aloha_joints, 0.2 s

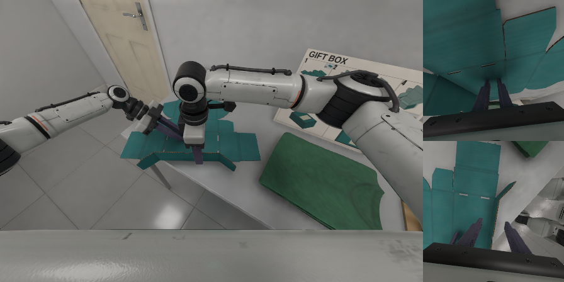R joints 83 7 -86 93 83 -93 -3, 396 40 79, 0 0 -100, -100 1 0, 64. L joints 67 43 -82 72 123 -65 -84, 512 129 20, -8 -71 -70, 99 -12 1, 20. Torso joints 337. Base. Head 0 54. Camera 141 0 496, 58 0 -81, 0 -100 0
[1.162, 0.756, -1.424, 1.263, 2.146, -1.137, -1.461, 0.16, 1.443, 0.116, -1.507, 1.628, 1.450, -1.626, -0.052, 0.50, 0.337, 0.000, 0.000, 0.000, 0.001, 0.948]

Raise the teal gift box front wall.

[1.155, 0.748, -1.436, 1.256, 2.130, -1.131, -1.461, 0.16, 1.402, 0.117, -1.538, 1.602, 1.406, -1.589, -0.075, 0.19, 0.336, 0.000, 0.000, 0.000, -0.001, 0.948]
